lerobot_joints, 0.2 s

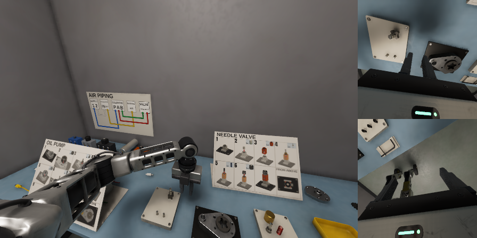R joints 59 76 -52 129 89 -101 51, 329 -302 212, 0 0 -100, -1 -100 0, 110. L joints 59 41 -62 97 68 -99 62, 460 202 118, 0 0 -100, 24 -97 0, 25. Torso joints 468. Base. Camera 121 46 563, 82 47 -33, 49 -87 0
{"right_j1.pos": 59.5, "right_j2.pos": 75.9, "right_j3.pos": -52.2, "right_j4.pos": 128.5, "right_j5.pos": 89.5, "right_j6.pos": -100.5, "right_j7.pos": 50.7, "right_grip.pos": 100, "left_j1.pos": 59.2, "left_j2.pos": 41.2, "left_j3.pos": -61.9, "left_j4.pos": 97.4, "left_j5.pos": 68.1, "left_j6.pos": -98.8, "left_j7.pos": 62.5, "left_grip.pos": 23, "t1.pos": 467.9, "forward.pos": 0.0, "left.pos": 0.0, "turn_left.pos": 0.0}

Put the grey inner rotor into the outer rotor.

{"right_j1.pos": 59.5, "right_j2.pos": 75.9, "right_j3.pos": -52.2, "right_j4.pos": 128.5, "right_j5.pos": 89.5, "right_j6.pos": -100.6, "right_j7.pos": 50.7, "right_grip.pos": 100, "left_j1.pos": 58.3, "left_j2.pos": 47.5, "left_j3.pos": -59.8, "left_j4.pos": 96.8, "left_j5.pos": 69.8, "left_j6.pos": -97.6, "left_j7.pos": 56.5, "left_grip.pos": 23, "t1.pos": 467.8, "forward.pos": 0.0, "left.pos": 0.0, "turn_left.pos": 0.0}
